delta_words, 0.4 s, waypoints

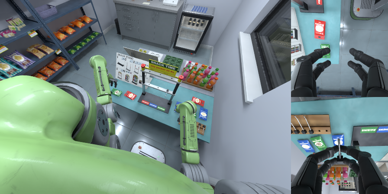R 283 725 312, 20 91 36, -90 3 43, 0, tips 18 -6 143, 18 5 142, -18 14 146, -18 -12 146. L -274 632 458, 0 100 0, -40 0 -92, 45, tips 18 31 146, 18 -30 146, -18 -30 146, -18 30 146. Base. Camera 920, 0 86 51, 100 0 0

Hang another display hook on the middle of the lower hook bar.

R left 121 up 69 away 89 tipleft 1t500509495i500486492m500475487r500525487 L right 0 tipaway 0 close 1t500500500i500500500m500500500r500499500 B500500500
